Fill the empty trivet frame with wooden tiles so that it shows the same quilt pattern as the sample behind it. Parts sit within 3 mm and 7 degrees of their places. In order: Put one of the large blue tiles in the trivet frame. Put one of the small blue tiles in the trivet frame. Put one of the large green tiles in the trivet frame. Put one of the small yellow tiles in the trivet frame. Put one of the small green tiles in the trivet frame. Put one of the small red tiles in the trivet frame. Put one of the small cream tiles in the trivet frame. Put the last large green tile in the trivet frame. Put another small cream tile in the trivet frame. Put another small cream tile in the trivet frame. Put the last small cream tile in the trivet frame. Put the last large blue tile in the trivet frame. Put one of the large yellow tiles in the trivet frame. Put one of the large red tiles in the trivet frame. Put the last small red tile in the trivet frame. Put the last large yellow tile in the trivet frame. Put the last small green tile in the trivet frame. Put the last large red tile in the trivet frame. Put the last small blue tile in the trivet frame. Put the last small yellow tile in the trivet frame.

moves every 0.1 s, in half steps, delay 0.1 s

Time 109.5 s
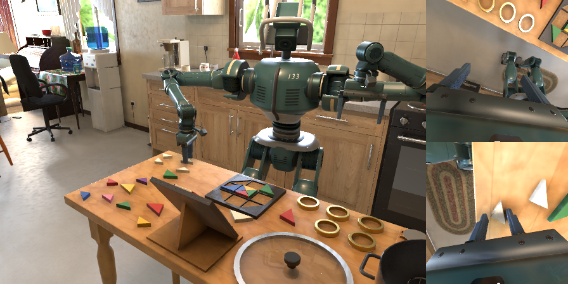C522 R472647568499600500468500405040e449569637 L622582503499600501411499546110e687560514

hold
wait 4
R500500500500500500497
hold
R500500500500500500497
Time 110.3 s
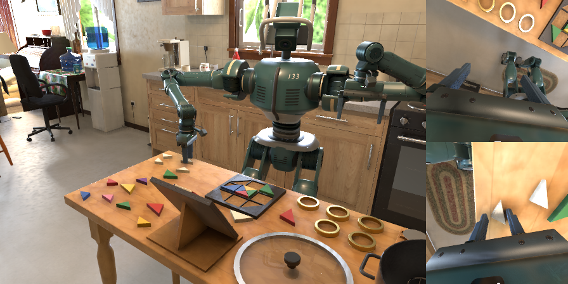C522 R472647568499600500468500405039e449569637 L622582503499600501411499546110e687560514

R500500500500500500497
R500500500500500500497
R500500500500500500497
R500500500500500500497
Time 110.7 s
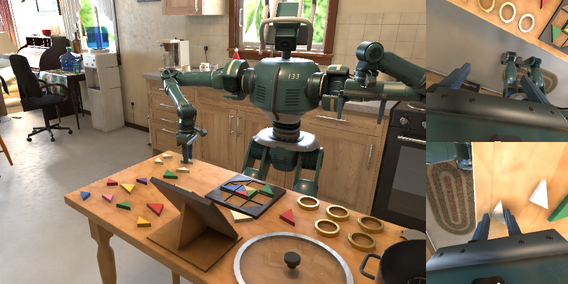C522 R472647568499600500468500405033e449569637 L622582503499600501411499546110e687560514

R500500500500500500497
R500500500500500500497
hold
hold
R500500500500500500497
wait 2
R500482500
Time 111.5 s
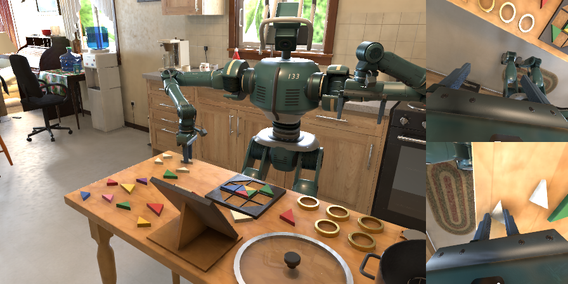C522 R472647568499600500468500405028e449569637 L622582503499600501411499546110e687560514

R503466500
R509462492500496500500
R517468483500492500500
R529478466502486499500
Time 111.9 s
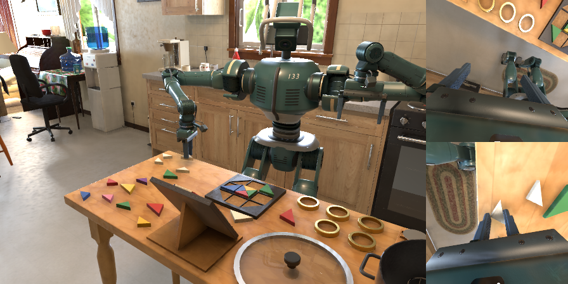C522 R473642568499600500469500405028e449569638 L622582503499600501411499546110e687560514

R540486454502480499500e479498431
R551494442500476500500
R557498434500472500500
R560500432500470500500
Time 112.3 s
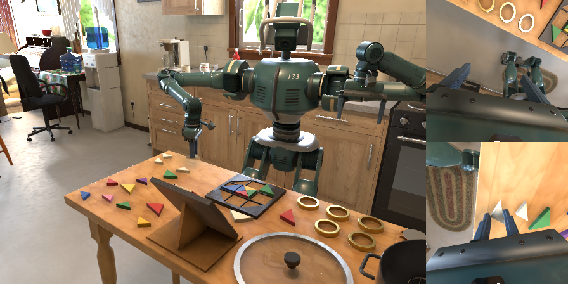C522 R481638558499600500483500401028e445569624 L621582503499600501411499546110e687560514

R558500430500470500500
R558498430499470498500
R560496432499470498500e518498399
R563498432499470498500 Le500500500
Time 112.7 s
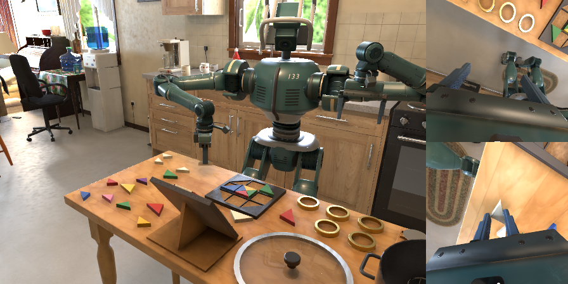C522 R494638543499600500506500400028e445571600 L622582503499600501411499546110e687560514

R565502432500470500500
R564502433500472500500e537500406
R563498432497470500500
R561500433497470500500
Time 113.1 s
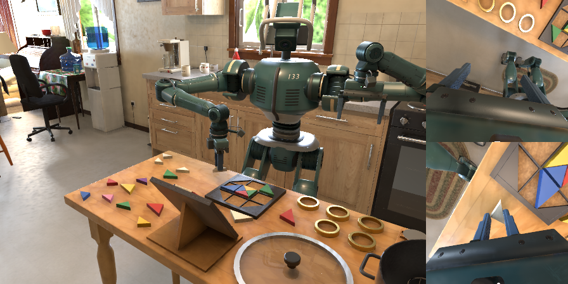C522 R508638528499600500527501404028e452571578 L621582502499600501411499546110e687560514

R561502433499470498500
R560502434500470500500
R560500434500472500500
R558498433499472498500
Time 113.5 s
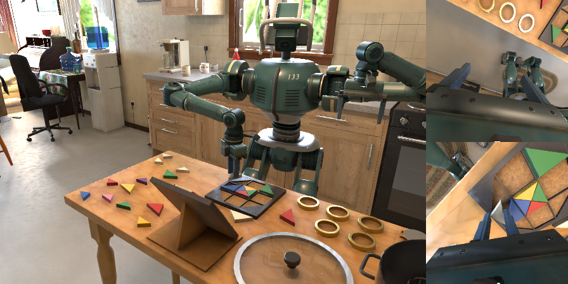C522 R521638514499600500549500413028e463571561 L621582503499600501411499546110e687560514

R557498431499470498500
R558498433498470501500
R560500434498470501500
R555502441499474498500
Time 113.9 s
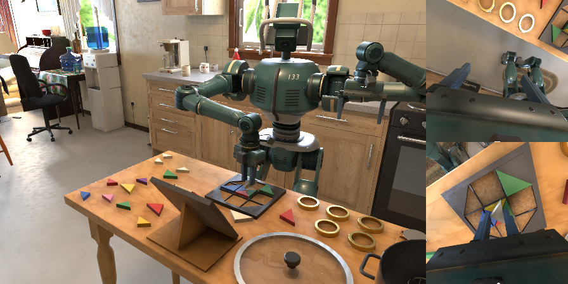C522 R534638499499600500567500425028e477572548 L621582503499600501411499546110e687560514

R546506449499478498500
R534510463497484500500
R526514475498488501500
R512516487
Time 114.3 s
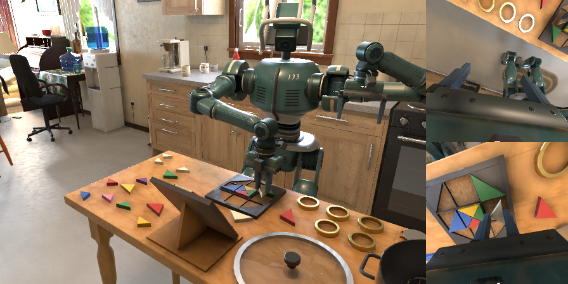C522 R544639488500600500578500438028e490574541 L622582503499600501411499546110e687560514

R505516496
R498512501
R498506501
R499502498
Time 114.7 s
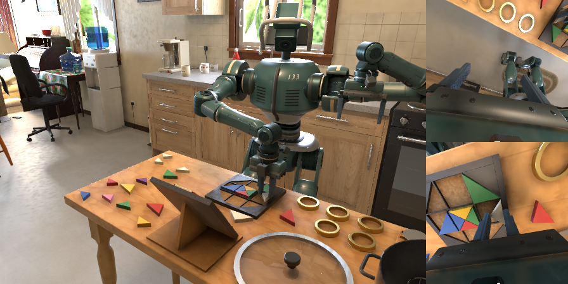C522 R546642486499600500580500440028e493575540 L621582503499600501411499546110e687560514

hold
hold
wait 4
R502502499
hold
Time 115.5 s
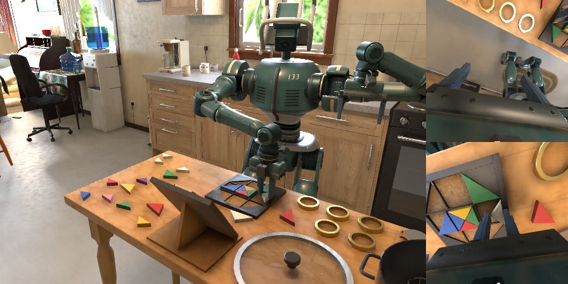C522 R546643486499600499580500440028e493575540 L622582503499600501411499546110e687560514

R502506499
R502506499
R500508500
R500508500
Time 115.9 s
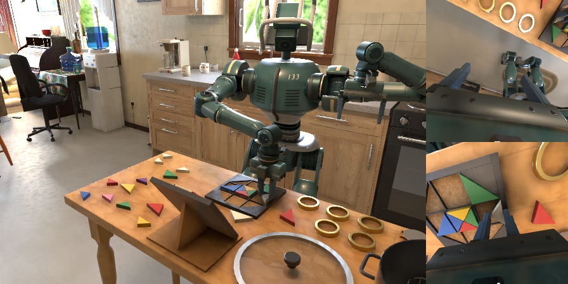C522 R546644486499600499580500440028e494576539 L622582503499600501411499546110e687560514

hold
R502502499
R502502499
hold
hold
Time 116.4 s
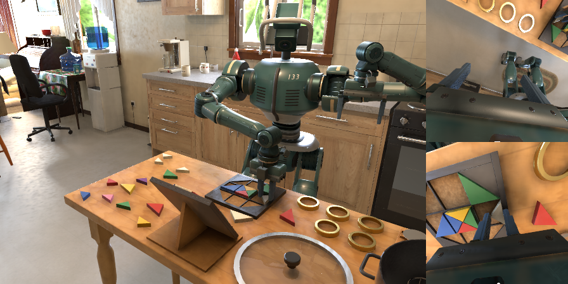C522 R546645486499600500580500440028e494577539 L621582503499600501411499546110e687560514

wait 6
R502500499499500498504
hold
hold
hold
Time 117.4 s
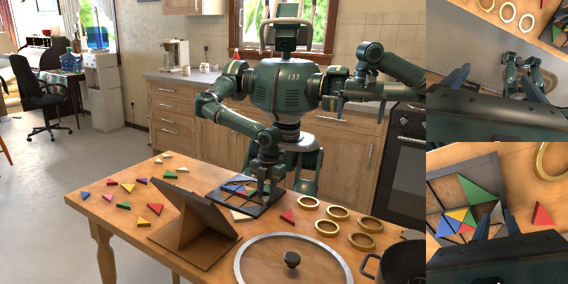C522 R546645486500600499580500440032e494577539 L622582503499600501411499546110e687560514

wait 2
R500498500
R500494500
R498490501
R498488501
R500488500
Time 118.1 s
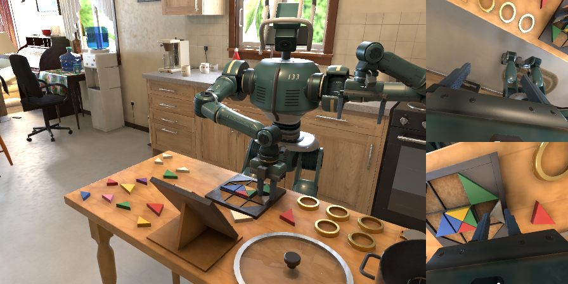C522 R546644486500600499580500440032e493576540 L622582503499600501411499546110e687560514

R499490498
R499492498
hold
hold
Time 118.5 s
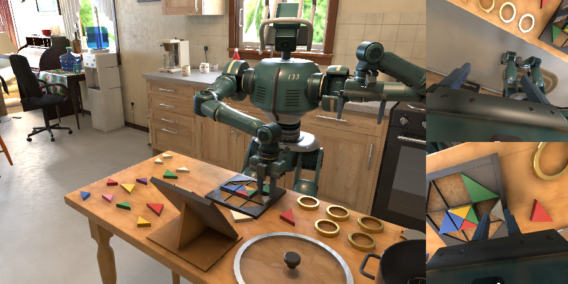C522 R546641486500600499580500440032e493575540 L622582503499600501411499546110e687560514

hold
R493492504500504500521
R482486510500510500500
R469486516500518500500
R459492523500526500500
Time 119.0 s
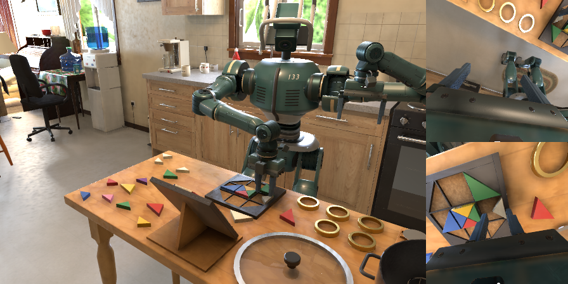C522 R544640487500600499578500437044e491574540 L622582503499600501411499546110e687560514

R447496528500532500500
R438500533502536499500
R435500535502536499500
R435500535501536502500
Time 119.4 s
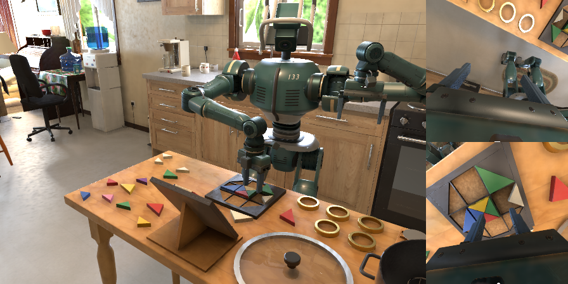C522 R533639492500600499561499421053e480573546 L622582503499600501411499546110e687560514

R435500533501536502500
R437500531500536500500
R438500533500536500500
R438500533500538500500
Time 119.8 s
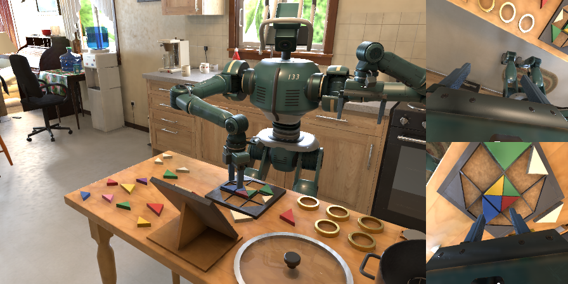C522 R519639500499600499538499407053e468573556 L622582503499600501411499546110e687560514

R437500531501538502500
R435500533503536500500
R437500534502536499500
R438500536500536500500
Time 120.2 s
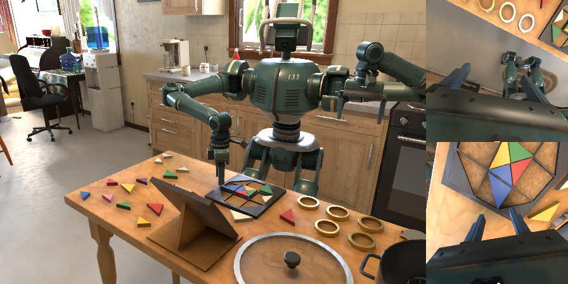C522 R505639507499600500510500401053e459572566 L622582503499600501411499546110e687560514

R437500534500536500500
R437500534500536500500e471490555
R437502534500536500500
R435502533501538502500
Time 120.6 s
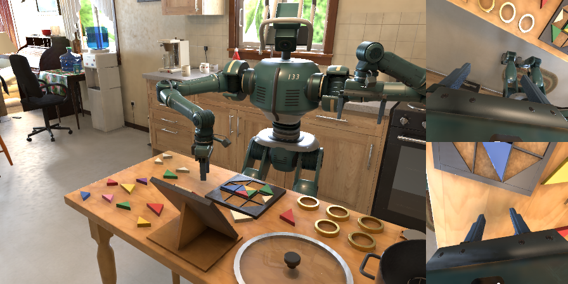C522 R491639515499600500483500401053e452571579 L621582503499600501411499546110e687560514

R434502537501538502500
R435500535500536500500
R434500534500536500500
R435502533500536500500
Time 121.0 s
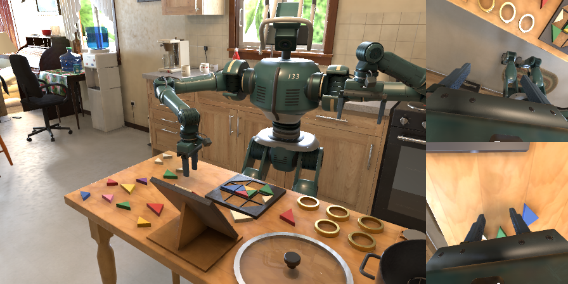C522 R477639522499600500456499410053e447571591 L622582503499600501411499546110e687560514

R434502531500536500500
R436502530500536500500
R443506526500534500500
R453512525501528502500
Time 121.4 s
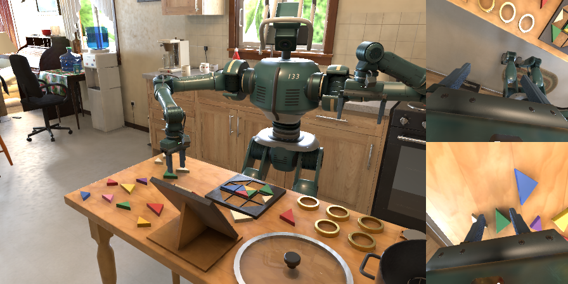C522 R463639529499600500433500426053e445571602 L622582503499600501411499546110e687560514

R466520519501520502500
R476526513500514500500
R488526508
R495524504
